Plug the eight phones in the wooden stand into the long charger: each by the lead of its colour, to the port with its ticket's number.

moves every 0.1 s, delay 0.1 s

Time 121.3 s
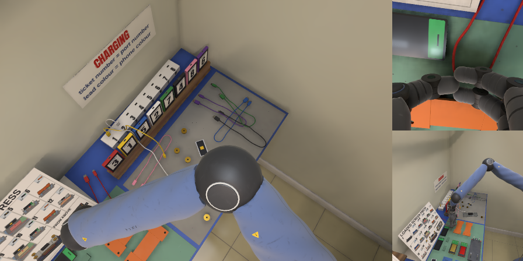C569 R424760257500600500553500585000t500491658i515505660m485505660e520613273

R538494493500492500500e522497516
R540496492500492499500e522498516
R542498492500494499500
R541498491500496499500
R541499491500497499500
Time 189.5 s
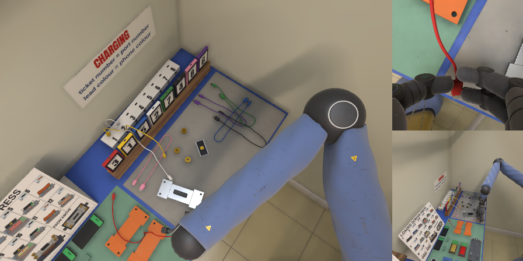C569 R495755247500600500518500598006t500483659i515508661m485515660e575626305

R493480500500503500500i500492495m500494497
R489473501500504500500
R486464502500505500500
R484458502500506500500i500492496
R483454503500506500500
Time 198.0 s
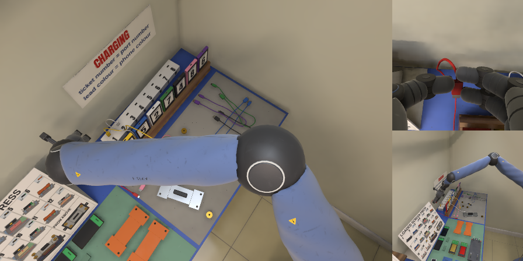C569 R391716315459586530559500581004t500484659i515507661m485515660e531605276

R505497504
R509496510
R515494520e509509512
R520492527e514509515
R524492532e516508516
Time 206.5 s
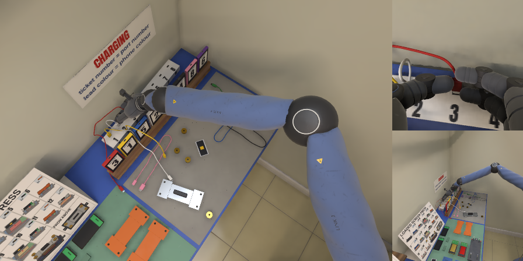C569 R424751370441578523550512586004t500483660i515505661m485514661e567637307

R504500499497499500500
R505499499495498501500
R506499499495497501500
R506499498495497500500
R505500497496498499500
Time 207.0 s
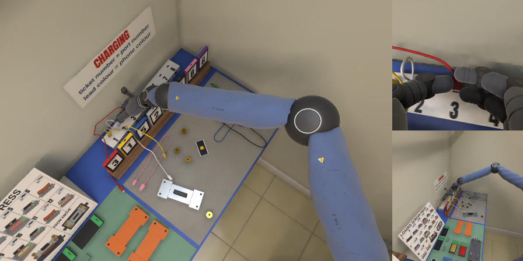C569 R425751369440579515546519587003t500483660i515505660m485511659e569638308

R505501497498498498500t500507496i500495498
R506501497499498497500
R506501497499498497500
R506502497499498497500
R506503497500498497500
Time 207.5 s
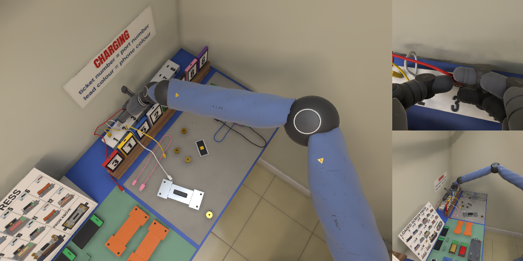C569 R427751368443581511544520588002t500483661i515503659m485510659e568638307

R505505498500498497500
R504506499
R503505500
R503506500
hold
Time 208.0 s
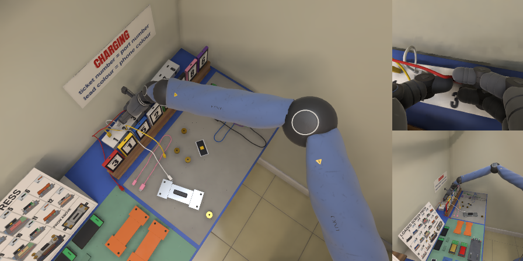C569 R428752368444582509543519588002t500482661i515503658m485510659e567638307

R502505499
hold
hold
hold
hold
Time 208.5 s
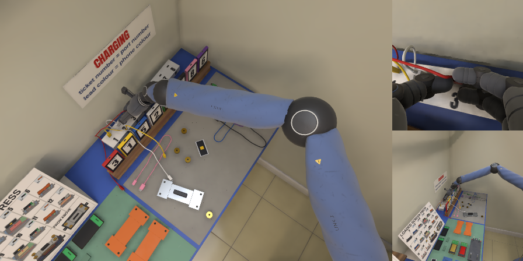C569 R427752368444582509543519588002t500482661i515503658m485510659e567639307

hold
hold
hold
hold
hold
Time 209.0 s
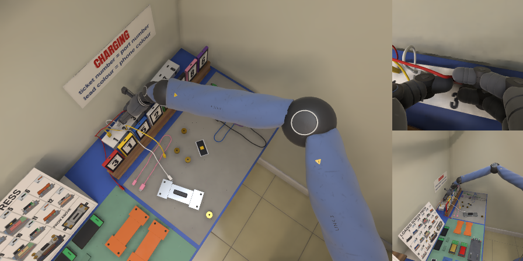C569 R427752368444582509543519588002t500482661i515503658m485510659e567639307

hold
R502502499t500507496i500499501m500501500
R502500498t500501498i500508502m500506501
Rt500493498i500514501m500513501
Rt500489500i500520502m500514501
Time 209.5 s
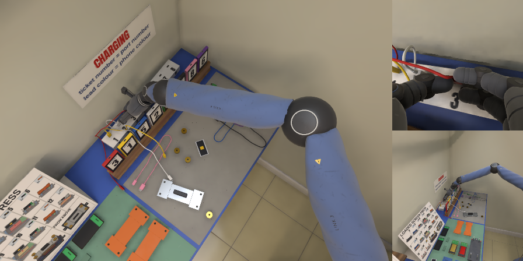C569 R427753368444583509543519588008t500482659i515509659m485516659e567638307

R503497498500500499500t500489501i500518501
R505494496499500498500t500495500
R507493494498499497500
R509492493497499496500
R510487494497499496500
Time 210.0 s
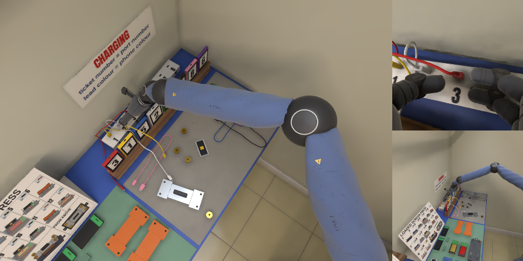C569 R430752366448585507543520588032t500472659i515526660m485526660e566636306

R511483495498499496500
R511480496499500497500
R509478497
R507480499499500499500
R506488499
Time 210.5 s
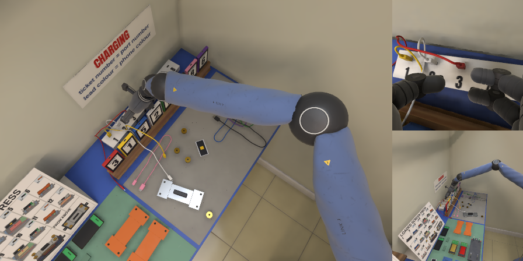C569 R434743365451587505544520588032t500472659i515527660m485526660e568628304

R503494499
hold
R501497499
hold
hold
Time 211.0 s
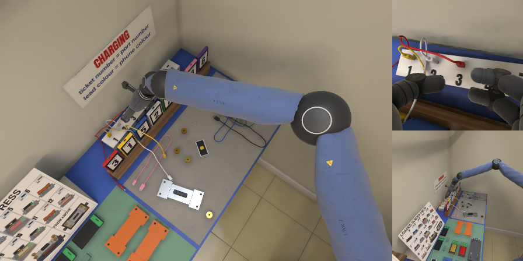C569 R435742365452588504544520588032t500472659i515527660m485526660e568627304

hold
hold
R502497498
hold
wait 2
R504490498501500499500t500506499i500496500m500496500
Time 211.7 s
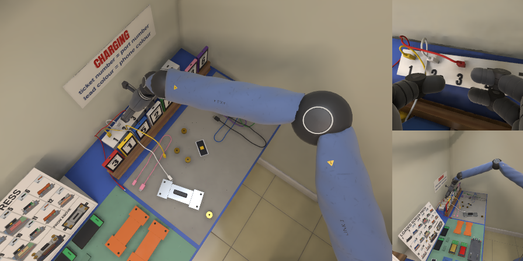C569 R435741365452588504544520588032t500472659i515527660m485526660e568627304

R508479497502500498500i500495500m500495500e499492497
R514461494504501496500t500505500m500495500e501475491
R519449492505501494500t500499500i500500499m500500499e500464485
R520440490505501492500t500501499i500499499m500499499e497457479
R521441489505502491500t500498500i500500501m500499500
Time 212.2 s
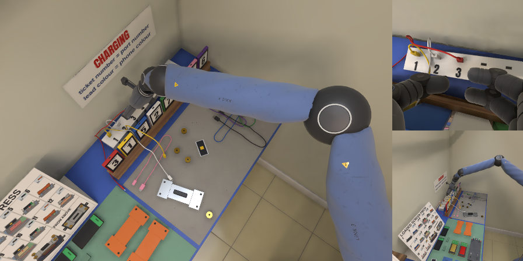C569 R441724363458590510546512588023t500477658i515523659m485522659e572609297

R521440491505502491500t500501499i500498500m500498500
R522443491504503492500t500502499i500497499m500497499
R529453490500508493500t500501500i500499500m500500501
R538466490496516494500t500502500i500499500m500499500
R549481490492525496500t500500501i500500501m500500501
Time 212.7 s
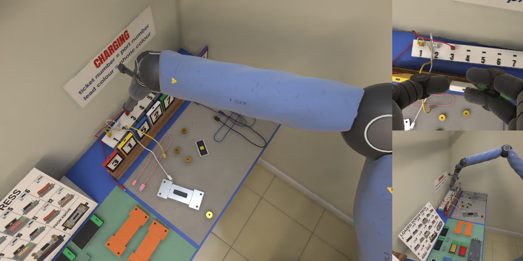C569 R455697358471594518556501583020t500478658i515521659m485520660e577587285

R557494489488532497500t500502500i500498500m500498500
R560502489486536498500t500500501i500500501m500501501e533509513
R557505491487538498500m500501500e531513514
R550510495488541498500
R540515500489542498500
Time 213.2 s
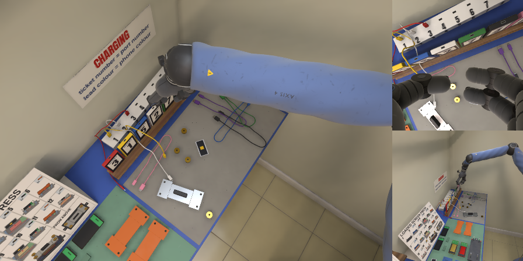C569 R484696353483598512593512533019t500479659i515520660m485520660e597589290

R530521505490544499500
R524525509491546500500
R522526511492547499500
R522525511493547499500
R523524511494547499500
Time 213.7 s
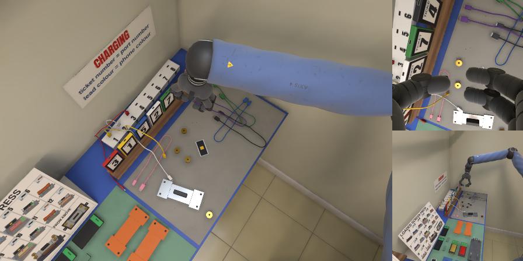C569 R499708358490599506586512451019t500479659i515520660m485520660e604603299

R522524511495546499500
R522524511496546499500
R521524511496546498500
R521524510496546498500
R521524511497545498500e495514506
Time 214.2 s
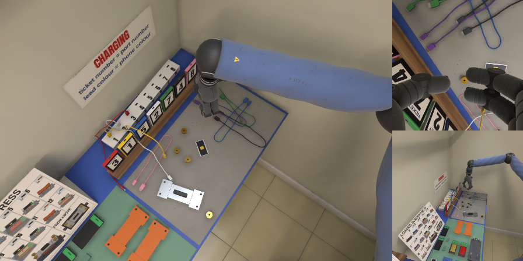C569 R510722364496600503518504402019t500479659i515520660m485520660e608617305

R520526510497542498500e489504502
R519529509498537498500e490509504
R513537505499526499500
R508544503500515499500
R504538501500506499500
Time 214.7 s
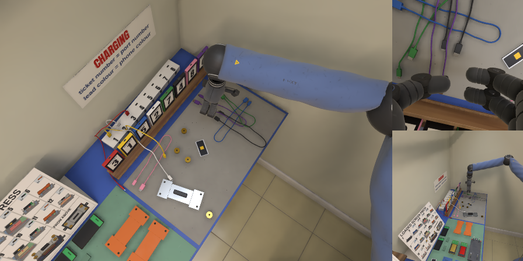C569 R519741369500600500455500411019t500479659i515520660m485520660e606623308

R501526499
R501511498
hold
R501498499
hold
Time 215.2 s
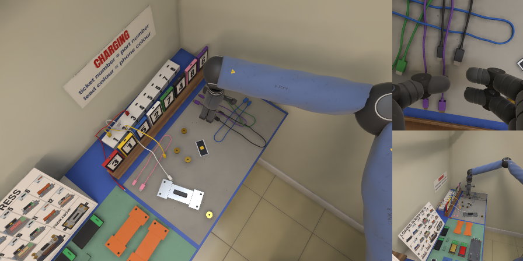C569 R519751369500600500453500412019t500479659i515520660m485520660e605626309

hold
hold
hold
R500499499
hold
hold
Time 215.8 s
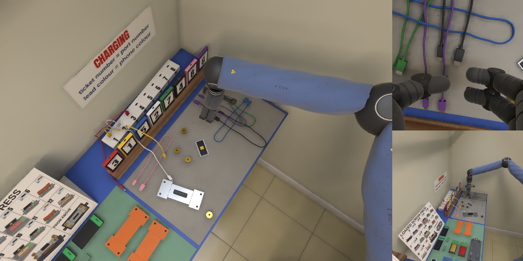C569 R519751369500600500453500412019t500479659i515520660m485520660e605627309

R501498500
hold
R503496495498500502500t500492500i500507500m500507500
R506491486493500504500t500484502i500516502m500516502
R510492479489500506500t500483508i500523514m500523515
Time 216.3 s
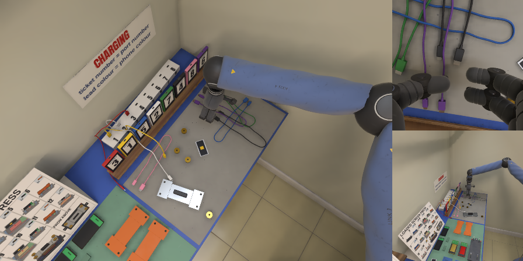C569 R519750368499600497453497412027t500474659i515524661m485523660e608626309

R511500476488500507500t500482517i500518517m500519517
R509510480489500506500i500510512
R505516489t500494508i500504505m500504505
R501517497
R500514499
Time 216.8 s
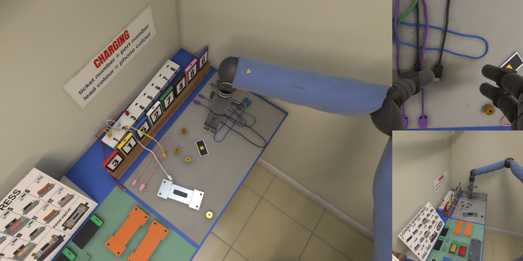C569 R523754359490598482454479414071t500453677i515546678m485547678e614629309

R500509498t500499499
R500503496t500499500
R497499493
R494498490
R494496490
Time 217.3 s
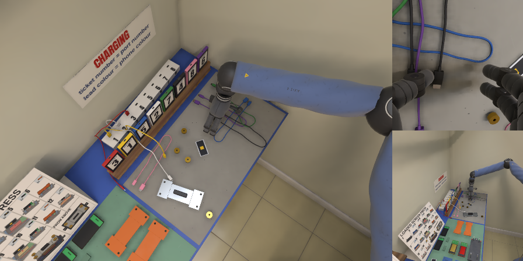C569 R521758357490598482454479414072t500452676i515547678m485547678e614630310

R496492493
R497487500502498499500
R495483508508493497500
R493484514512489495500
R492488515513488494500
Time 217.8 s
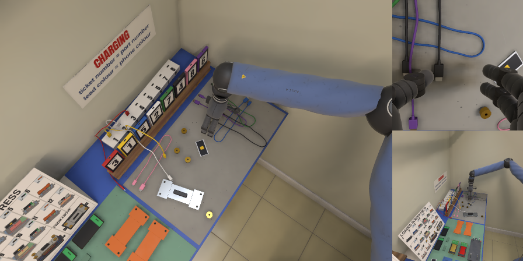C569 R519753358494599489459487410072t500452676i515547678m485547678e610626309

R493493512510491495500
R497497506505496498500
R500498501502499500500
hold
hold
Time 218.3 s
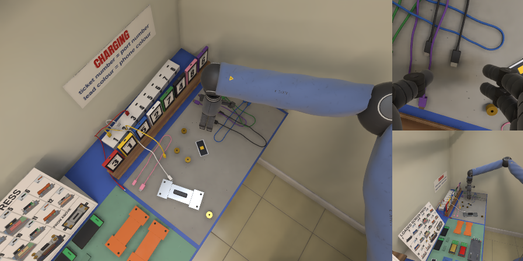C569 R516751362500600500469500405072t500452676i515547678m485547678e605624308

R500498499
Rt500503495i500496495m500497496
R503501499t500508489i500488482m500488483
R507503498500501500500t500511484i500488483m500488483
R512507497t500511487i500490489m500490488
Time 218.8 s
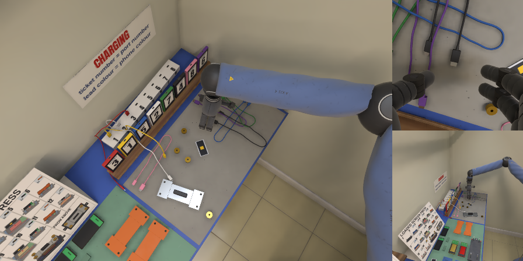C569 R517752362500600500469500405056t500458669i515537667m485537668e606624308

R515511496500502500500t500508493i500490497m500490496e507509503
R516514496500502500500i500489499m500490499e507509503
R514514497500502500500t500503500i500494500m500493500
R510513498t500504500i500495500m500495500
R506513498t500506500i500496500m500496500
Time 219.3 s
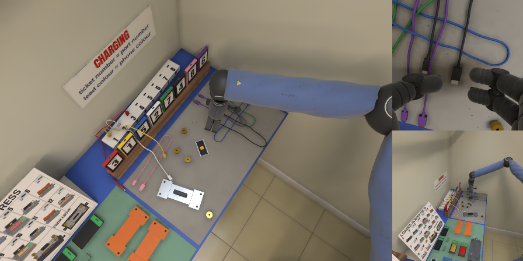C569 R524759361500600500465500406032t500469659i515524660m485524660e610626308

R503513499t500506500
R501512499
R501508499t500504500m500499500
R501504499t500500499i500499499m500498499
R501501499t500502499i500497499m500497499
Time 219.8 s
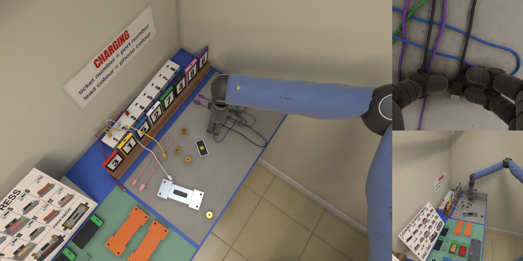C569 R525765361501600500465500406022t500476659i515520660m485521660e610628309

Rt500503498i500495498m500496498
Ri500495499
Rt500501501i500501501m500502501
Rt500500502i500504502
hold
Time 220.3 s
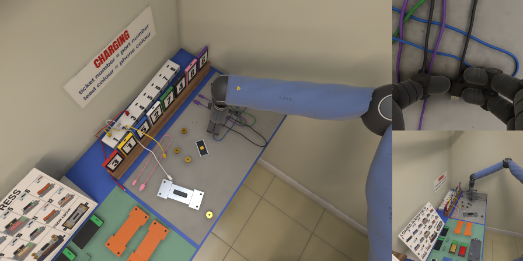C569 R525765361501600500465500406017t500478658i515517659m485518659e609628309

Rt500504501i500498501m500496500
Rt500506500i500496501m500495500
Rm500495500
Rt500504500i500495500m500495500
Rt500499500i500499500m500499500
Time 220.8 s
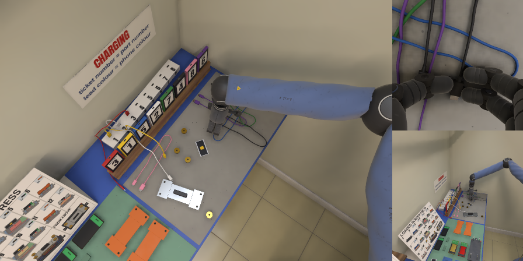C569 R525765361501600500465500406010t500483659i515516660m485516660e609628309

Rt500502498i500498499m500498498
Rt500504497i500496498m500496498
Ri500496499
hold
hold
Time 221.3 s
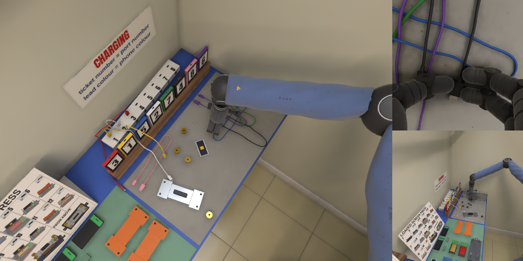C569 R525766361501600500465500406009t500484658i515515659m485515660e609628309

hold
hold
hold
hold
hold
